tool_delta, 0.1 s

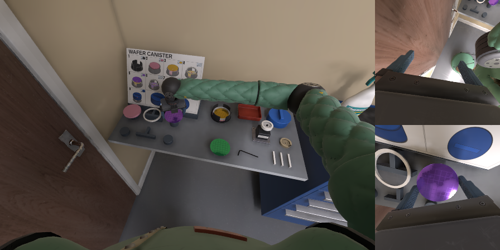R -74 660 588, -4 99 16, 97 0 24, 99. L -452 51 -159, -20 86 46, 98 22 3, 110. Base. Head -2 52. Camera 1593, 0 79 62, 100 0 0

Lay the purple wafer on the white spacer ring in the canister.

R495515471502519501497 L499500500 B500500500
